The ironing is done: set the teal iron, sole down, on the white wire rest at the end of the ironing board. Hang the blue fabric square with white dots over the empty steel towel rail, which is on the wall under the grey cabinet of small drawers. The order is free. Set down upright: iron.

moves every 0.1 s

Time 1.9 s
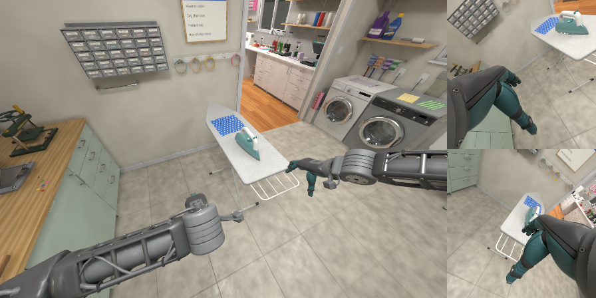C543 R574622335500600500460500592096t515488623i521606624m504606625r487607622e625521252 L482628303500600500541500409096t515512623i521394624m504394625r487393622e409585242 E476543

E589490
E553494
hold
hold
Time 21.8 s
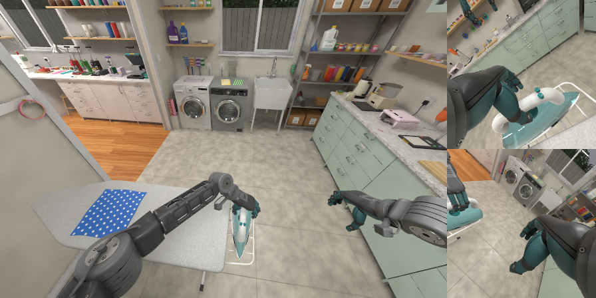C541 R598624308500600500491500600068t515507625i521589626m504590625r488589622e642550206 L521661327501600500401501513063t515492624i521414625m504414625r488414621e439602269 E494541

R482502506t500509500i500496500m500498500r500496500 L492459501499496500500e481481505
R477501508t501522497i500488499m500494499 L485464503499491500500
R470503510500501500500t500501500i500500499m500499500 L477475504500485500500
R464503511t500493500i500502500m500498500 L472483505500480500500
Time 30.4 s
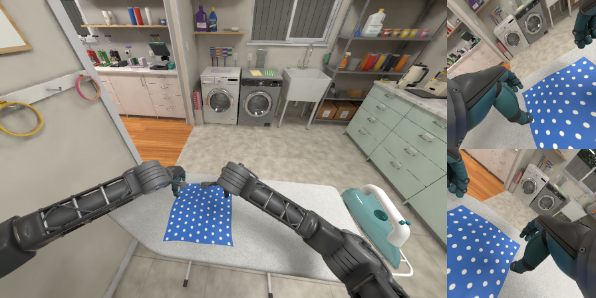C541 R503631339500600500502500600064t515508624i521587626m504586625r488587622e580613275 L453630340500600500498500400063t515492624i521414625m504414625r488414621e387578253 E494541

R499517500500502500500 L500517504500502500500
R498527500500503500500 L499527506500503500500
R498532500500504500500 L499531507500504500500
R498533500500503500500 L499532507500504500500
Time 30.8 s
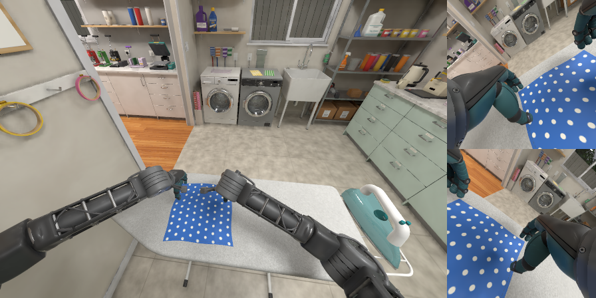C541 R503640339500600500506500600064t515508624i521587626m504586625r488587622e579617273 L453640342500600500494500400063t515492624i521414625m504414625r488414621e388583253 E494541

R498529500500503500500 L499528506500503500500
R499522500 L499522503500502500500
R499516500 L500516501e502504501
R500512500 L500512500
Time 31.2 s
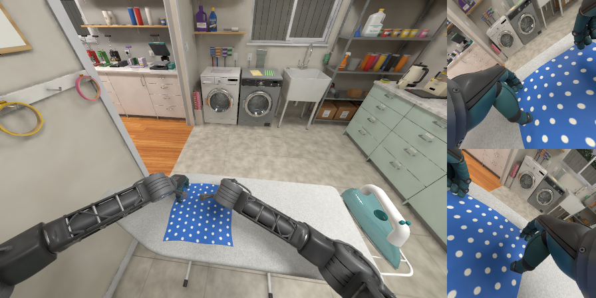C541 R502650339500600500509500600064t515508624i521587626m504586625r488587622e578621271 L453650344500600500491500400063t515492624i521414625m504414625r488414621e389586254 E494541

R500510500 L500510501
R500509500 L500509500
R500507500 L500507500
hold
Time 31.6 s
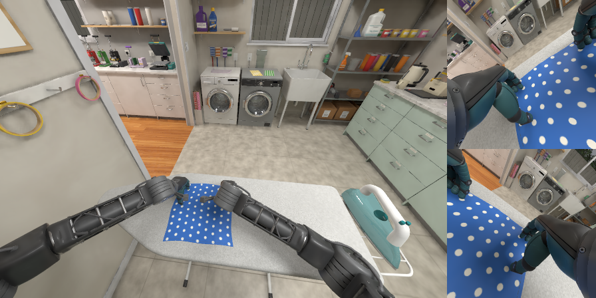C541 R502653340500600500509500600064t515507624i521585626m504585625r488587622e578622270 L453653344500600500491500400063t515493624i521415625m504415624r488414621e390588254 E494541

hold
Rm500502501 Lm501498501
Li500498501
Rt500506500i500496500m500496501r500495500 Lt500493501i500505501m500504501r500505500
Rm500495500
Ri500496500r500495500 Lt500494500i500504500m500505500r500505500
Ri500495500m500495500r500495500 Lt500496500i500504500m500505500r500505500
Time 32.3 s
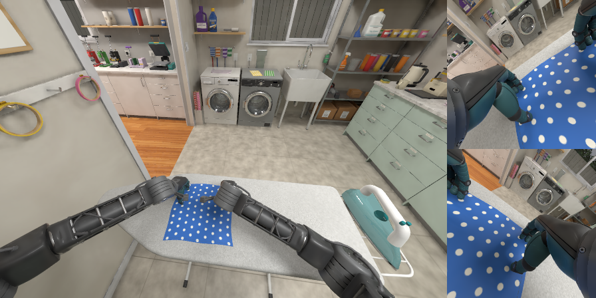C541 R502653340500600501509499600061t514507624i521582626m504583625r488583622e578622270 L453653344500600501491501400058t515491625i521418626m504417625r488418621e390588254 E494541

Rt501506500m500495500r500495500 Li500504500m500505500r500505500
Rr500495500 Lt500496500m500505500r500505500
Ri500495500m500495500r500495500 Li500505500m500505500r500505500
Rt501506500m500495500r500495500 Lt500495500m500505500r500505500
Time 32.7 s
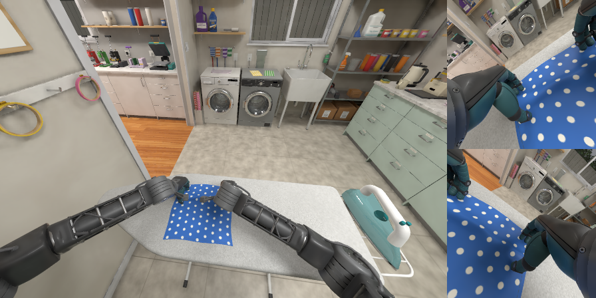C541 R502653340500600501509499600056t514509624i521580626m504579625r488576622e578622270 L453653344500600501491501400052t515488625i521419626m504423625r488424621e390588254 E494541

Ri500495500r500495500 Lt500495500i500505500m500505500r500505500
Rt500501500i501495500m500495500r500495500 Lt500495500i500506500m500505500r500504500
Rm500495500r500495500 Lt500495500i500506500m500505500r500504500
Rr500495500 Lt500495500i500506500m500505500r500504500
